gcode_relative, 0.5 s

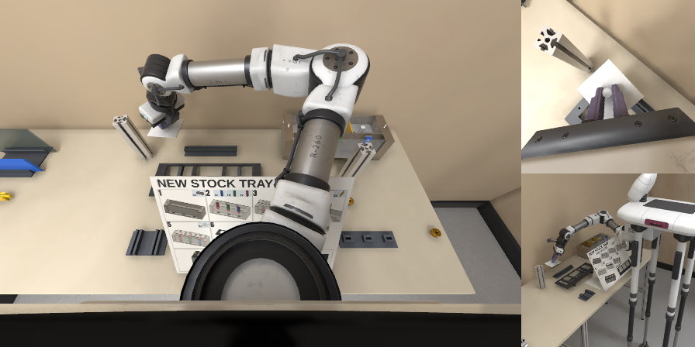R 716 305 166, 28 39 -88, 81 -59 -1, 15. Base. Head 0 57. Camera 240 0 613, 54 0 -84, 0 -100 0

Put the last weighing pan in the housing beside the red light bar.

G91 G1 X23.0 Y-0.3 Z0.0 A0.0 B0.4 C0.2 S0.0
